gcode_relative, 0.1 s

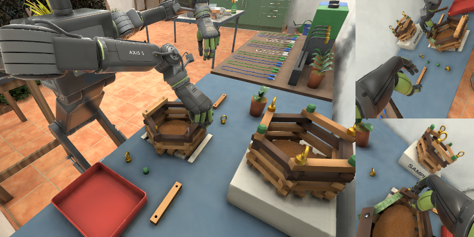R 543 37 96, 0 -1 -100, 100 1 0, 12, tips 15 33 124, 24 59 126, 6 61 125, -10 40 66, -21 39 59. L 404 329 202, 0 -1 -100, -82 57 -1, 34, tips 15 -22 125, 24 -71 125, 6 -71 125, -10 -40 66, -21 -39 60. Base. Camera 758 -379 482, -45 64 -62, 83 56 -3

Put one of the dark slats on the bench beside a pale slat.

T1 G91 G1 X0.0 Y0.0 Z0.0 A0.0 B0.0 C0.0 S0.0
T1 M100 (little) 1.0 0.0 -0.2
T2 G91 G1 X0.0 Y0.0 Z0.0 A0.0 B0.0 C0.0 S33.8
